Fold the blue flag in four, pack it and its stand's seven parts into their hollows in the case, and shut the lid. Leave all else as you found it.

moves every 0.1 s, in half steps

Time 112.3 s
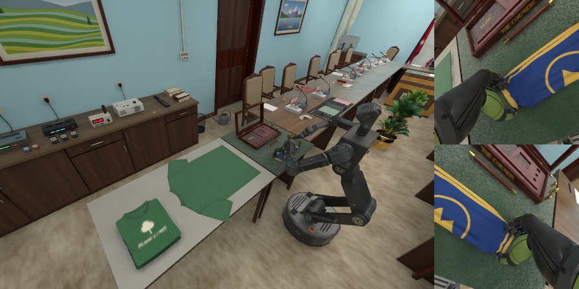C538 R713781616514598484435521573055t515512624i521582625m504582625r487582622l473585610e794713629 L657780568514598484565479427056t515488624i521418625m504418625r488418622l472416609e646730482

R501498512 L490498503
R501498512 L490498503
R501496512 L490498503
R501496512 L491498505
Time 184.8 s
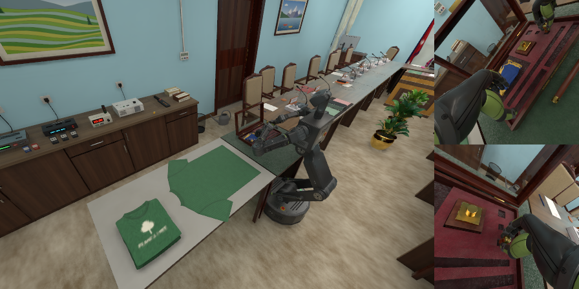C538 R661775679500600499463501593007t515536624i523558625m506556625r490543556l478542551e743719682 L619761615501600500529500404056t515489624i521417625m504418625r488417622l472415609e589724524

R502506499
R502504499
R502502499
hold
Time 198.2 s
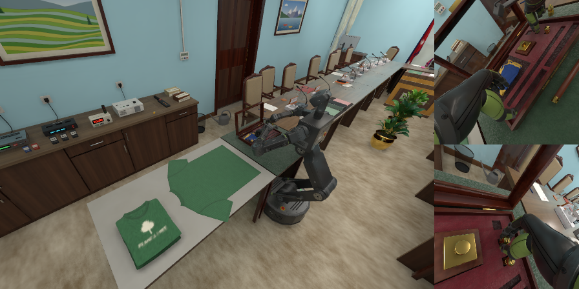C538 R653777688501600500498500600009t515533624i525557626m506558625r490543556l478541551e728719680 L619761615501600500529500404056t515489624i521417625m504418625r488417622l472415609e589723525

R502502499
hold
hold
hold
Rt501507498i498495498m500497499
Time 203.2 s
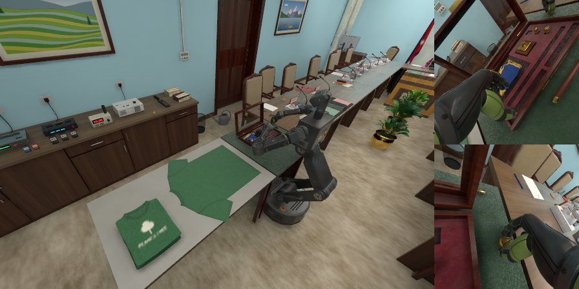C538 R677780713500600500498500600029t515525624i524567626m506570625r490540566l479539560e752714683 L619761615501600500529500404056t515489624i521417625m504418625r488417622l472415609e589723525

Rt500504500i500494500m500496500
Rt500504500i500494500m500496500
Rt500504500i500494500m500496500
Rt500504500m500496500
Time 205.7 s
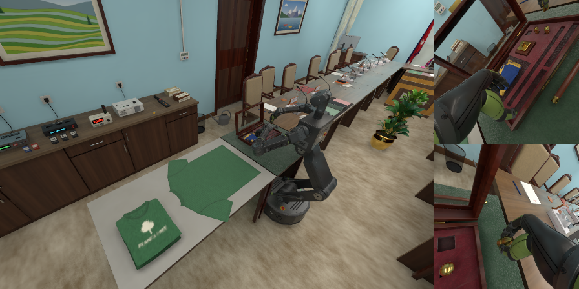C538 R670769711500600500498500600015t515531624i524559625m506562625r490542556l478541551e747711684 L619761615500600500529500404056t515489624i521417625m504418625r488417622l472415609e589723525

R453488475
R452492474
R455496474
R454500473
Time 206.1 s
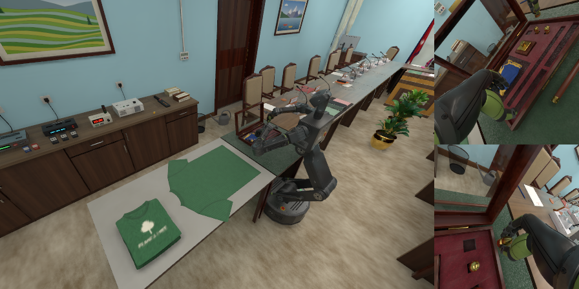C538 R659768705500600500498500600015t515531624i524559625m506562625r490543556l478542551e737712684 L619761615501600500529500404056t515489624i521417625m504418625r488417622l472415609e589723525

R454502473
R455504471
R456506473
R463512478
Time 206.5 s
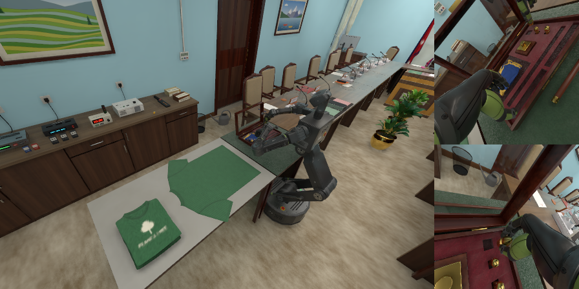C538 R649769700501600500498500600015t515531624i524559625m506562625r490543556l478542551e726713682 L619761615501600500529500404056t515489624i521417625m504418625r488417622l472415609e589723525

R473522485
R485524491500500503500
R496518495
R500510497
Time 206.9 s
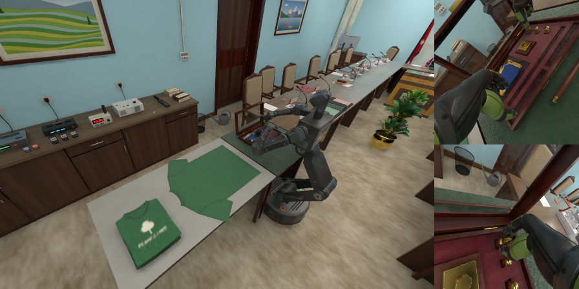C538 R645774697500600500498500600015t515531624i524559625m506562625r490543556l478542551e722716680 L618761615501600500529500404056t515489624i521417625m504418625r488417622l472415609e589723525

hold
hold
hold
R500498500t500512497i499493498
R499502498
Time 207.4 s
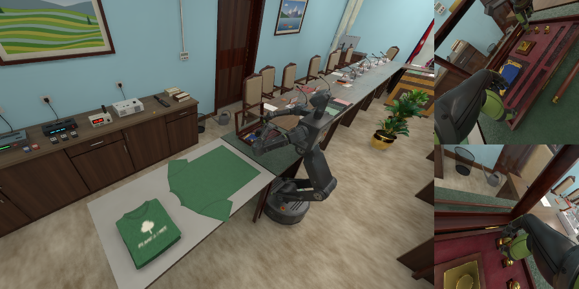C538 R644775697500600500498500600015t515531624i524559625m506562625r490543556l478542551e722716680 L619761615501600500529500404056t515489624i521417625m504418625r488417622l472415609e589723525

R499506498
R502510499
R502510499
R502510499
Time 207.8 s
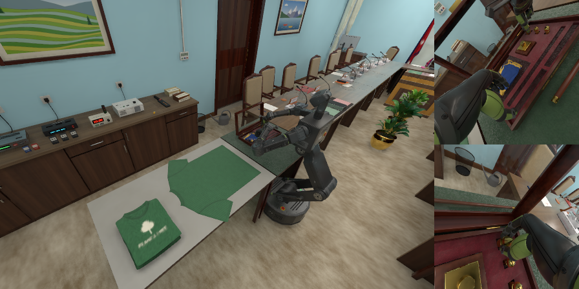C538 R644776697499600500498500600014t513531624i524557625m506562625r490543556l478542551e721717679 L619760615501600501529500404056t515489624i521417625m504418625r488417622l472415609e589723525

hold
R503510498
hold
Rt504512497i499496499m500492497
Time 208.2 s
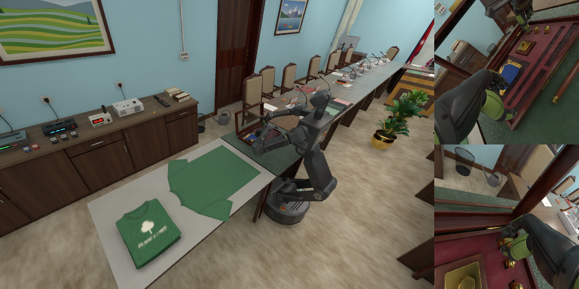C538 R644776698499600500498500600014t512531624i524557625m506562625r490543556l478542551e721717679 L619761615501600500529500404056t515489624i521417625m504418625r488417622l472415609e589723525

Rt503509498i499497499m500494498
Rt501503499i500499499m500498499
Rt500499500i500501500m500501500
Rt500497500i500503500m500503500
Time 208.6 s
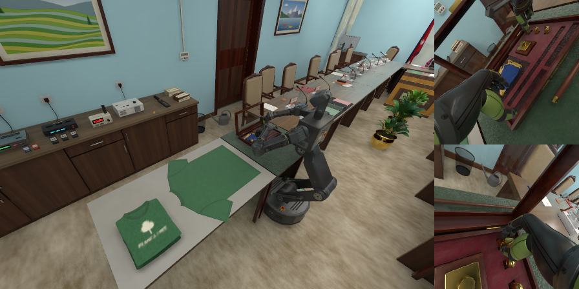C538 R644776698499600500498500600016t512530623i524558624m506564626r490543556l478542551e721717679 L619761615501600500529500404056t515489624i521417625m504418625r488417622l472415609e589723525

Rt500495500i500505500m500504499
Rt502488500i501515500m500510499r500498504l500499504
Ri500514501r500499504l500499503
Rt502495500i500514501m501505500r500498507l501498506
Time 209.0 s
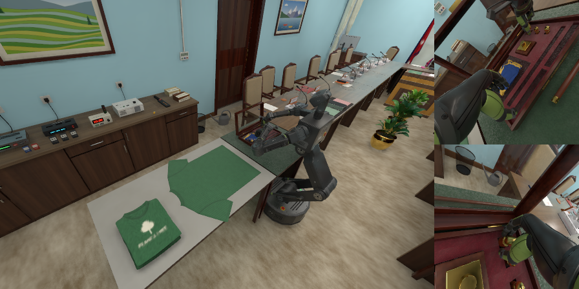C538 R644777697500600500497500600035t513519624i524566624m506573625r490541559l478541554e721717679 L619760615501600501529500404056t515489624i521417625m504418625r488417622l472415609e589723525

Ri500513501l500500503
Ri500513501r500500503l500500503
Ri500513501r500500502
Rt501501501i501514502r500500502l500500502
Ri502515502l501500501
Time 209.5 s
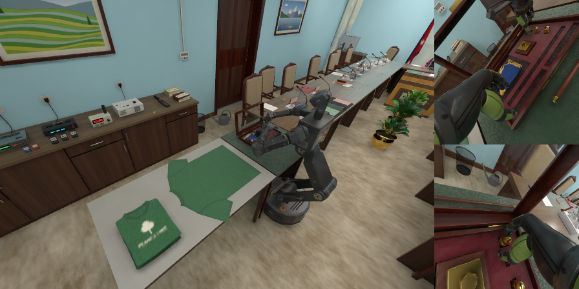C538 R644777696500600500497500600038t514519624i522570624m507574625r490540565l478540558e721717679 L618761615501600501529500404056t515489624i521417625m504418625r488417622l472415609e589723525

Rr500500501
Ri503515501r500500501l501499501
Ri503516501
Lt500503501i501497501m500498500r500501499
Ri503517501 Lt499510502i501490502m501492501r500515495l501507500
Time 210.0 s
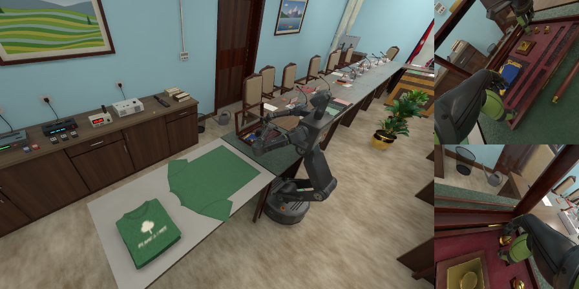C538 R644777696500600500497500600038t515520625i523571625m507574625r490540566l479539559e721717679 L619760615501600501529500404060t515491625i521415626m504416625r488419621l472415609e589723525

Lt500517500i502482500m501484501r501535478l504528494
Ri503518501 Lt500518498i502483498m502481500r502537459l506542475
Ri504518500 Lt500513498i502489498m502485499r502523453l505535455
Ri504518500 Lr501507470l501514463
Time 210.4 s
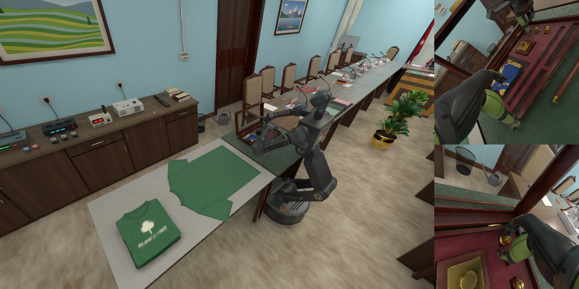C538 R644777696500600500497500600038t515520625i523572625m507574625r490540566l479539560e721717679 L619760615501600501529500404096t515511623i524395624m506395626r490460573l478462573e589723525

Ri504519500 Ll501501479
Li500499500r500500497l501500496
Ll501500498
Ri504520500 Lt500492502i500505501m500504500l500500497
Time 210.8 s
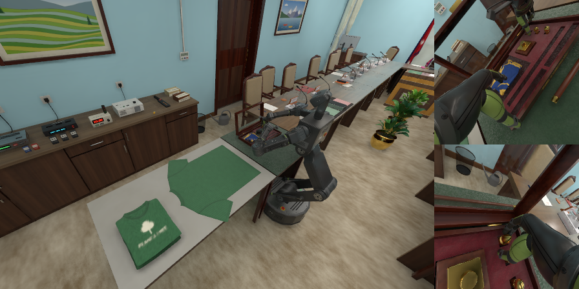C538 R644777696500600500497500600038t515520625i523572625m507574625r490540566l479539560e721717679 L619760615501600501529500404096t515512623i524395625m507394625r490460567l479461562e589723525

R500494510 L505498504t500482502i500514501m500512500
R500486510i504521500 L512500506500496500500t500484501i500513500
R499470511 L523502507501492502500t500489500i500510500m500511500
R499454508 L535504509501488502500t500490500i500511500m500512500
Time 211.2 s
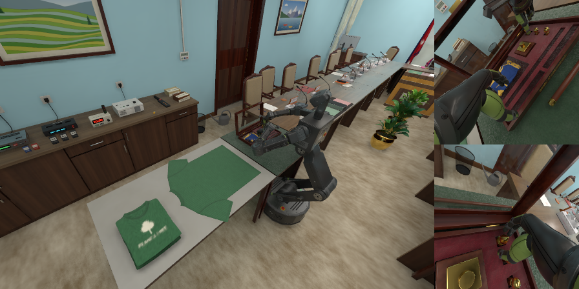C538 R644773697500600500498500600044t515520625i525584626m507574625r490540566l479539560e721716679 L622761616500600501533501405068t515493625i524411626m506409626r490460566l478461559e589725527

R499444506i503514500 L547506512501484502500t500487500i500512500m500512500
R504448499500498500500i498491500 L558508513504482502500t500488500i500511500m500512500
R521454501500490500500i497484500 L561510514504482502500t500491500i500511500m500512500
R537466509500480500500i497486500e552488515 L557512512502482503500t500498500i500505500m500511500
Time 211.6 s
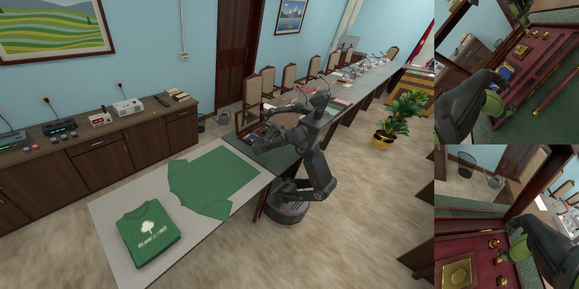C538 R647763698500600500492500600042t515520625i525579626m507574625r490540566l479539560e724711682 L633763619499600503545504411039t515480625i524427626m506425626r490460566l478461559e594734539

R548476516499474498500i499493500 L550510509502484503500t500498500i500505500m500506500
R551482517499472498500 L542508508504488502500t500498499m500501499
R549486515500472500500 L538510506504490502500t501488497i499508498m500504498r500500498l501500498
R547488515500472500500 L535510506502490503500t500497499i500502499m500502499r500500499l501500500
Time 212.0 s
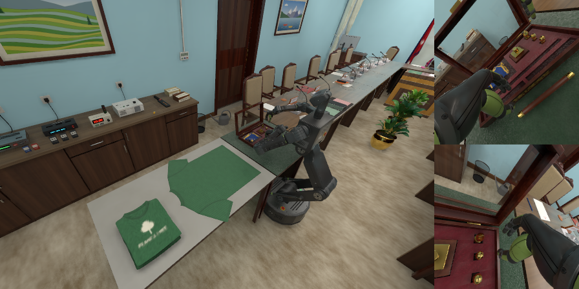C538 R657760701500600500472500596040t515520625i524574626m507574625r490540566l479539560e739708685 L643766621497600506553507416026t515473623i523433625m506431624r490460565l479461558e601741549

R544492511500472500500 L536510508502490503500t500494499i500503499m500505499r500500498l500500499
R543494510500472500500 L542512508502490503500t499505501i500496501m500498501r500500501l500500501e533524543
R540496510500472500500 L545514509504488502500t500504501i500497501e537524545
R537496509500472500500 L544514511505488504500e540524542
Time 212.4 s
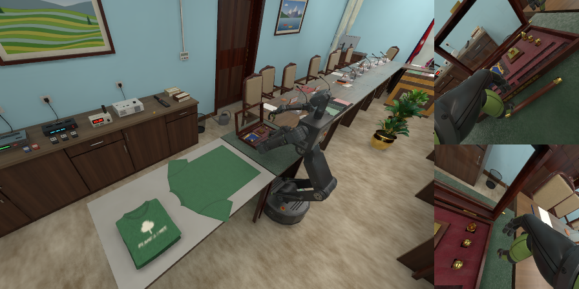C538 R667759704501600500452500588040t515520625i524574626m507574625r490540566l479539560e754706685 L652769624494600508560510421031t515476624i523430625m506430625r490460566l479461559e608747558

R536494508498472501500 L542514508505490504500e542522535
R538494506498474501500 L538514506504490502500e539518528
R536496505500474500500 L529516505502492503500
R534498504500472500500 L521516504502496503500
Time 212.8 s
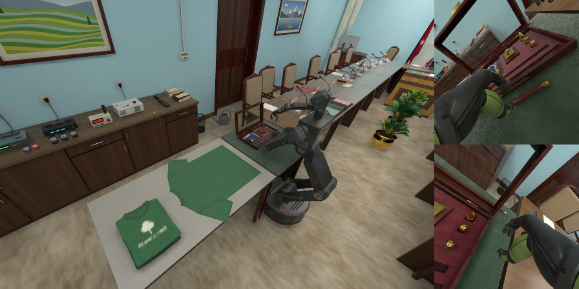C538 R675759706500600500434501576040t515520625i524574626m507574625r490540566l479539560e766703683 L659773626491599510565513425032t515476624i523430625m506429625r490460566l479461559e616751564

R534498504500472500500 L510518500501498502500
R532496503500472500500 L502520499
R531496501500474500500 L500518497
R526496500500478500500 L500516497
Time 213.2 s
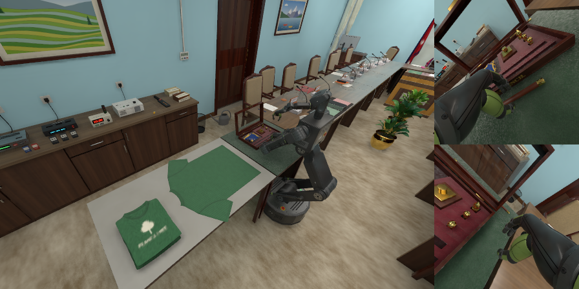C538 R682759707500600500421500561040t515520625i524574626m507574625r490540566l479539560e775701680 L660777626491599510565514426032t515476624i523430625m506429625r490460566l479461559e618753563

R517498499500486500500 L499512498
R510498500500492500500 L499506498
R504498499500496500500
hold
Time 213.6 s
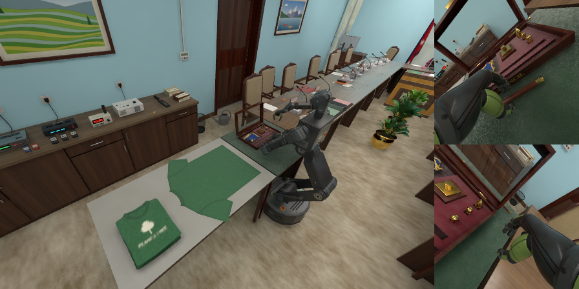C538 R684759707500600500417500556040t515520625i524574626m507574625r490540566l479539560e778701678 L660778626491599510565514426032t515476624i523430625m506429625r490460566l479461559e618753562

L499498498
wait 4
R499496496
hold
hold
hold
L500502497
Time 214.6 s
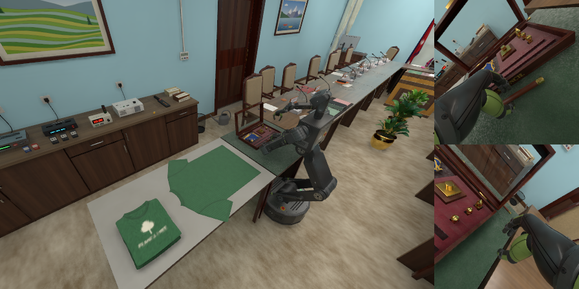C538 R684759707500600500417500556040t515520625i524574626m507574625r490540566l479539560e778700678 L660778626491599510565514426032t515476624i523430625m506429625r490460566l479461559e618753562

L502504499
L502508499
L502512496500500497500
L501514494498500497500
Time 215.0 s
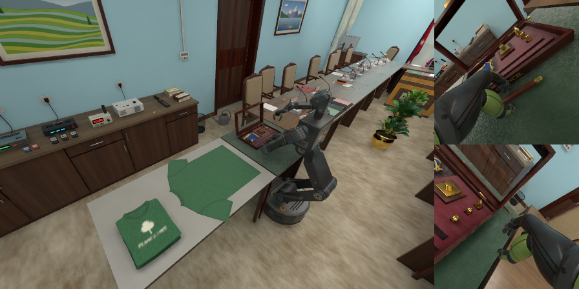C538 R684759707500600500417500556040t515520625i524574626m507574625r490540566l479539560e778700678 L660780626491599510565513426032t515476624i523430625m506429625r490460566l479461559e618754561

L499512496496498495500
L502508496494500492500
L502504496491500492500
L502500496491500492500m500499501
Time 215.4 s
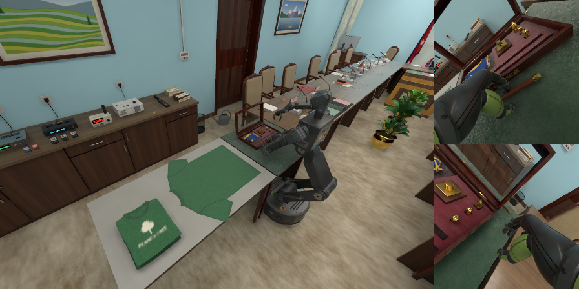C538 R684759707500600500417500556040t515520625i524574626m507574625r490540566l479539560e778701678 L661782625496600505566507425032t515476624i523430625m506430625r490460566l479461559e619754560

L502500496491500492500
L502500496494500495500e498496504
L500500497498500497500
L500498497499500498500
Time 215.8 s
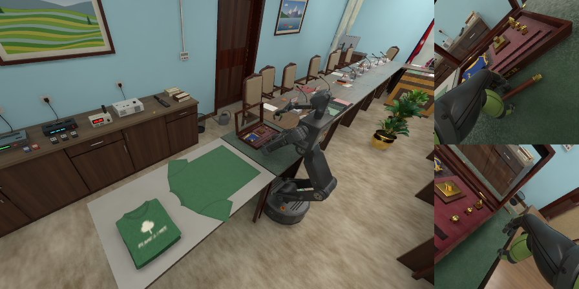C538 R684759707500600500417500556040t515520625i524574626m507574625r490540566l479539560e778700678 L661783625500600501566501425032t515477624i523430625m506430626r490460566l479461559e618754561

hold
hold
hold
Lt500496500i500505500m500506499
hold
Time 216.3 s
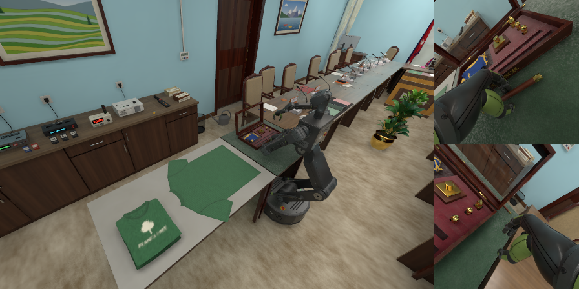C538 R684759707500600500417501556040t515520625i524574626m507574625r490540566l479539560e778700678 L661783625500600500567500425027t515475624i524433625m506433625r490460566l479461559e619754561

Lt500496500i500505500m500506500
Lt500497500i500505500m500505500
Lt500497500i500505500m500505500
Lt500497500i500505500m500505500
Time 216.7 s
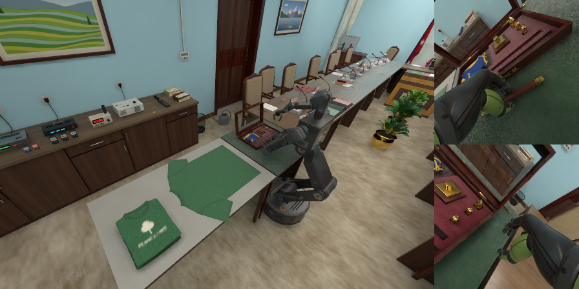C538 R684759707500600500417500556040t515520625i524574626m507574625r490540566l479539560e778700678 L661783625500600500567500425017t515471624i524439626m506439625r490460566l479461559e619754561

Lt500496500i500505500m500505500
Lt500496500i500505500m500505500
Lt499500500i500502500m500501500
Lt500493498i499504498m500504498r500500499l500500499
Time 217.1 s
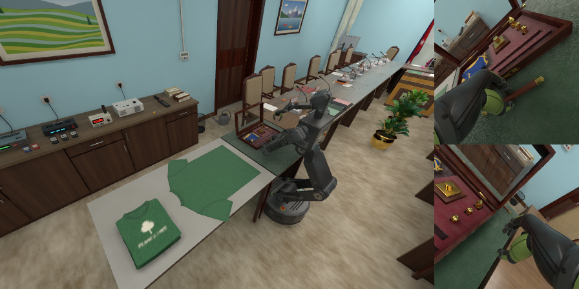C538 R684759707500600500417500556040t515520625i524574626m507574625r490540566l479539560e778700678 L661783625500600500567500425014t515471625i524442626m507442626r490460566l479461559e619754561

Lt501484495i499507497m499507496r500500497l501500498
L498500497t502479493i498509496m499509495l501500497
Lr500500497
Li498509497m500510496r500500497l501500497
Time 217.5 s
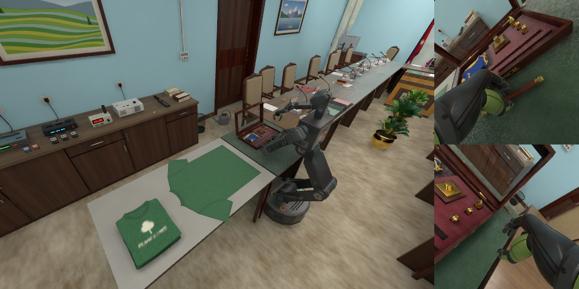C538 R684759707500600500417500556040t515520625i524574626m507574625r490540566l479539560e778700678 L661783625500600500566500425011t515469624i523443625m506443625r490460563l479461556e618754560

Lr500500497
Lr500500497l500499498
Lr500499497l500500498
hold
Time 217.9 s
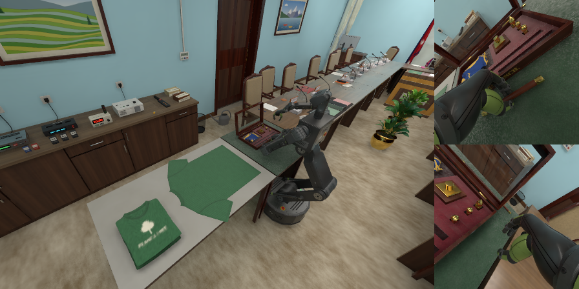C538 R684759707500600500417500556040t515520625i524574626m507574625r490540566l479539560e778700678 L661783625500600500567500425011t515469624i523443625m507443625r490460559l479461553e618754560

Lr500499498l500499498
hold
hold
L499500496t502480493r499499499l500499499
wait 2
L498496497m498510495r500498499l500499500
L498488497
